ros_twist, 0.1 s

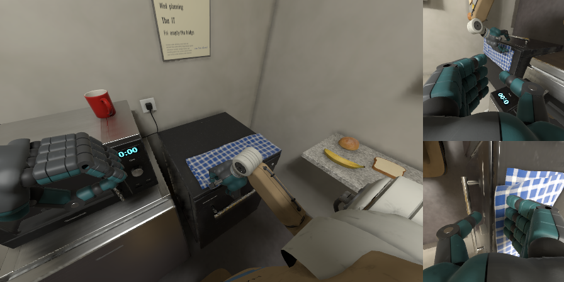R 409 -312 13, 39 0 -92, 92 0 39, 54, tips 0 -42 180, 43 38 183, 14 38 183, -14 38 183, -43 38 183. L 391 48 340, 8 -85 -52, -10 51 -86, 26, tips 0 27 180, 43 -24 183, 14 -24 183, -14 -24 183, -43 -24 183. Head -31 39. Camera 94 -45 604, 66 -41 -63, -52 -85 0

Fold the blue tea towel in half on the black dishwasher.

right_twist: {linear: {x: -0.009, y: 0.006, z: -0.002}, angular: {x: 0.00, y: 0.00, z: 0.00}}
right_gripper: {position: 0.055}
right_thumb: {thumb_x: 0.000, thumb_y: 0.000, thumb_z: 0.000}
right_index: {index_x: 0.000, index_y: 0.000, index_z: 0.000}
right_middle: {middle_x: 0.000, middle_y: 0.000, middle_z: 0.000}
right_ring: {ring_x: 0.000, ring_y: 0.000, ring_z: 0.000}
right_little: {little_x: 0.000, little_y: 0.000, little_z: 0.000}
left_twist: {linear: {x: 0.000, y: 0.000, z: 0.000}, angular: {x: 0.00, y: 0.00, z: 0.00}}
left_gripper: {position: 0.026}
left_thumb: {thumb_x: 0.000, thumb_y: 0.000, thumb_z: 0.000}
left_index: {index_x: 0.000, index_y: 0.000, index_z: 0.000}
left_middle: {middle_x: 0.000, middle_y: 0.000, middle_z: 0.000}
left_ring: {ring_x: 0.000, ring_y: 0.000, ring_z: 0.000}
left_little: {little_x: 0.000, little_y: 0.000, little_z: 0.000}
head: {pan: 0.00, tilt: 0.00}
